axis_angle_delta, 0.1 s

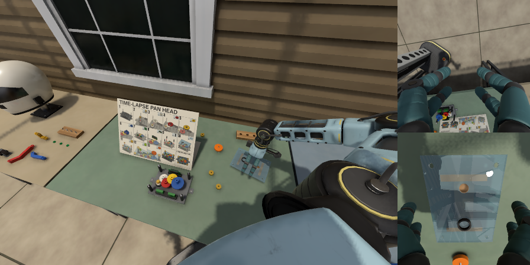R 307 -454 54, -1 0 -100, -47 88 0, 112, tips 18 -78 124, 19 79 123, -19 79 123, -19 -78 124. L 235 471 372, 0 0 -100, 82 57 0, 40, tips 19 28 131, 19 -28 131, -19 -28 131, -19 27 131. Base. Head -30 48. Camera 119 -39 676, 58 -33 -74, -50 -87 0

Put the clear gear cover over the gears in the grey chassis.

right position: -0.1 0.0 -2.6; rotation: -0.33 -0.94 0.12 0.1; thumb: 0.0 0.0 0.0; index: 0.0 0.0 0.0; middle: 0.0 0.1 0.0; ring: 0.0 0.0 0.0
left position: 0.0 0.0 0.0; rotation: -0.43 0.90 0.03 0.1; gripper: 4.0; thumb: 0.0 0.0 0.0; index: 0.0 0.0 0.0; middle: 0.0 0.0 0.0; ring: 0.0 0.1 0.0
base: 0.0 0.0 0.0
